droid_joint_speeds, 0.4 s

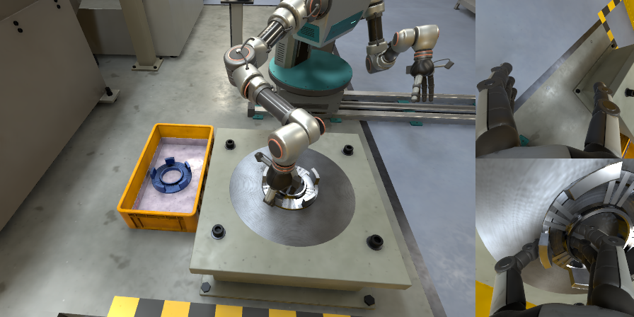R joints 11 77 -11 77 78 -88 -104, 426 -766 270, -1 2 -100, -8 100 3, 40, tips 0 -27 144, 23 37 147, 0 30 147, -23 38 147. L joints 25 -1 -46 121 12 -102 145, 534 -27 326, 46 -38 -80, -9 -92 38, 126, tips 0 76 145, 23 -74 147, 0 -74 147, -23 -74 147. Torso joints 93. Base. Camera 671 -1160 931, -50 46 -74, 69 72 -1

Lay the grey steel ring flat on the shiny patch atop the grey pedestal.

[0.01, 0.04, 0.02, 0.03, 0.04, -0.04, 0.01, 0.64, 0.000, -0.029, 0.007, 0.000, 0.020, 0.001, 0.000, 0.021, 0.003, 0.000, 0.021, 0.002, 0.00, 0.00, 0.00, 0.00, 0.00, 0.00, 0.00, 0.00, 0.000, 0.000, 0.000, 0.000, 0.000, 0.000, 0.000, 0.000, 0.000, 0.000, 0.000, 0.000, 0.000, 0.000, 0.000, 0.000]
